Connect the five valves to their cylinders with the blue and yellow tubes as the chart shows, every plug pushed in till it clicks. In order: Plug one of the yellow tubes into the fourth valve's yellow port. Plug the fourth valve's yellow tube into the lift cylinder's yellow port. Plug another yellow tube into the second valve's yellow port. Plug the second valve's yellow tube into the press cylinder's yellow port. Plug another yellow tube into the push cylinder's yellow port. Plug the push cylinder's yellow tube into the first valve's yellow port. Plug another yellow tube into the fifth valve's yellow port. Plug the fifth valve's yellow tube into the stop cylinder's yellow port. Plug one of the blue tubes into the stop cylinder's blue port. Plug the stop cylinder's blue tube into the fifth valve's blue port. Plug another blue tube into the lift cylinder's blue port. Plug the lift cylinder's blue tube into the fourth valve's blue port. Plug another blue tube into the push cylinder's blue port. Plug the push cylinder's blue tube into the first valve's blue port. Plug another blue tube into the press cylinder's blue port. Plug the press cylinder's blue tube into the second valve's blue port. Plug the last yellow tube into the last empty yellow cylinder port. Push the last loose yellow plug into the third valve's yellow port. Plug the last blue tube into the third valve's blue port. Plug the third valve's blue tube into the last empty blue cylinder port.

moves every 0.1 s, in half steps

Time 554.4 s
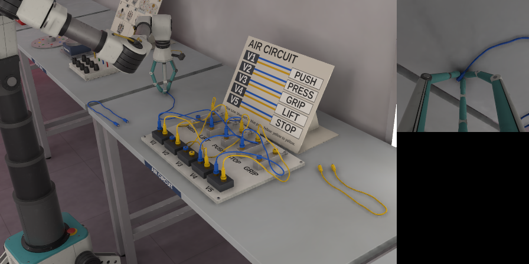C529 R450726761492599511421500439013t500485699i509506698m489506700e431649665

R496504502t500516494i484490493m520488491
Rt500526489i472483485m532481483
Rt500528488i470481483m529480483
Ri471481484m524480486
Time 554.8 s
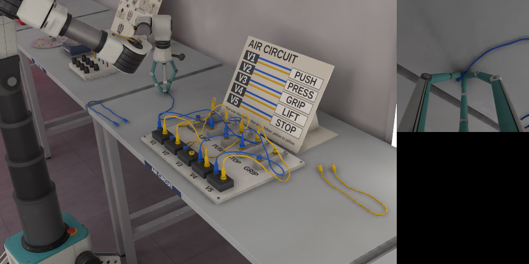C529 R450726761492599511421501439005t500488698i506505697m497505697e431649665

Ri472480484m523479486
Rt500526490
hold
hold
R496486500t500526489i473480484m522478486
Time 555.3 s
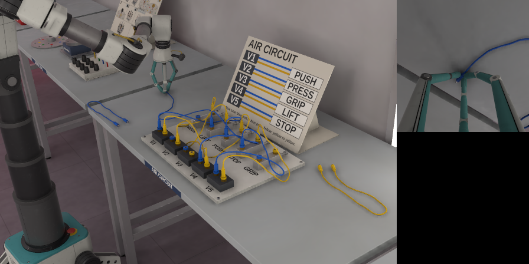C529 R450726761492599511421501439005t500488698i506505697m497505697e431649665

R496468500
R498440500t500523491i477481487m518480489
R496414502502500500500t500519493i483485491m512483493
R489394511511496493500
